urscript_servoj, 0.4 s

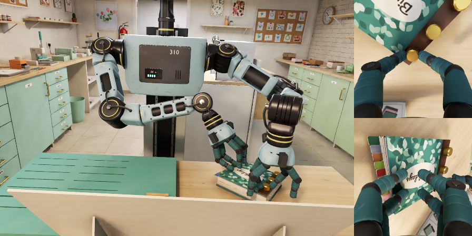R joints 44 -10 -76 88 20 -72 33, 390 248 59, 40 51 -77, 47 61 64, 14, tips 19 -15 131, 19 15 131, -19 15 131, -19 -15 131. L joints 53 49 -51 88 -114 98 118, 516 305 60, 0 0 -100, 2 100 0, 15, tips 19 15 131, 19 -17 132, -19 -56 131, -19 56 131. Torso joints 684. Base. Camera 1062 39 441, -94 2 -33, 0 100 4
servoj([0.7600, -0.1803, -1.3185, 1.5333, 0.3449, -1.2505, 0.5763]) # right
rq_move(222) # right
set_thumb([0.019, -0.015, 0.131]) # right
set_index([0.019, 0.015, 0.131]) # right
set_middle([-0.019, 0.015, 0.131]) # right
set_ring([-0.019, -0.015, 0.131]) # right
servoj([0.9265, 0.8547, -0.8861, 1.5335, -1.9894, 1.7083, 2.0603]) # left
rq_move(220) # left
set_thumb([0.019, 0.015, 0.131]) # left
set_index([0.019, -0.017, 0.132]) # left
set_middle([-0.019, -0.056, 0.131]) # left
set_ring([-0.019, 0.056, 0.131]) # left
set_torso([0.684])
set_base([0.000, 0.000, 0.0000])

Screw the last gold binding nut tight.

servoj([0.7528, -0.1785, -1.3259, 1.5090, 0.3448, -1.2283, 0.5710]) # right
rq_move(191) # right
set_thumb([0.019, -0.029, 0.135]) # right
set_middle([-0.019, 0.014, 0.131]) # right
set_ring([-0.019, -0.035, 0.135]) # right
servoj([0.9689, 0.8673, -0.9594, 1.5637, -1.9492, 1.6842, 1.3576]) # left
rq_move(222) # left
set_thumb([0.018, 0.016, 0.131]) # left
set_index([0.019, -0.016, 0.131]) # left
set_torso([0.683])
set_base([0.000, 0.000, 0.0002])
